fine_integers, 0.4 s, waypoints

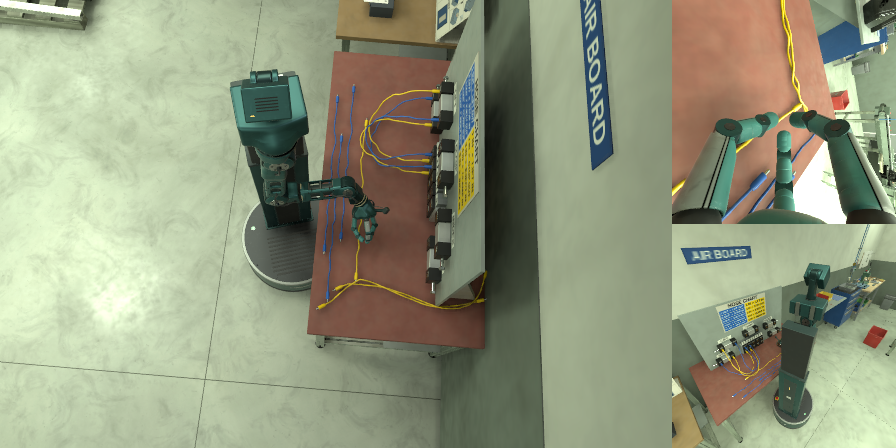R 274 277 94, 79 -6 -60, 26 -87 43, 17, tips 0 -17 153, 14 8 153, -14 8 153. Base. Camera 805 -21 2122, -29 9 -95, 22 98 3
27387,27731,9432,25103,6328,12209,1658,0,-1672,15281,1430,826,15262,-1433,827,15261,0,0,0

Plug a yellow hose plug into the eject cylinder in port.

34117,22747,5212,25119,2591,11421,1698,0,-1679,15281,1510,837,15244,-1454,851,15274,0,0,0
